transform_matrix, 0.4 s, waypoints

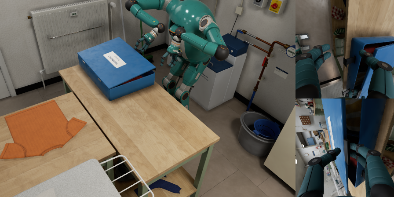R 500 -4 958, 86 0 -50, -50 0 -86, 19, tips 0 -19 145, 12 18 147, -12 18 146. L 418 249 937, 38 0 -93, 93 0 38, 72, tips 0 45 145, 12 -44 146, -12 -44 147. Base. Camera 1432 1431 1925, -45 -62 -64, -83 56 4
right matrix: -0.001 -0.502 0.865 0.500 -1.000 0.003 0.000 -0.004 -0.002 -0.865 -0.502 0.958; gripper: 0.019; thumb: 0.000 -0.019 0.145; index: 0.012 0.018 0.147; middle: -0.012 0.018 0.146
left matrix: 0.002 0.927 0.376 0.418 1.000 -0.001 -0.003 0.249 -0.002 0.376 -0.927 0.937; gripper: 0.072; thumb: 0.000 0.045 0.145; index: 0.012 -0.044 0.146; middle: -0.012 -0.044 0.147
base: 0.000 0.000 0.000

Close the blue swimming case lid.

right matrix: -0.001 -0.513 0.858 0.500 -1.000 0.002 0.000 -0.004 -0.002 -0.858 -0.513 0.954; gripper: 0.018; thumb: 0.000 -0.019 0.146; index: 0.012 0.016 0.147; middle: -0.012 0.016 0.146
left matrix: 0.002 0.927 0.375 0.418 1.000 -0.001 -0.003 0.249 -0.002 0.375 -0.927 0.937; thumb: 0.000 0.044 0.145; middle: -0.012 -0.043 0.147
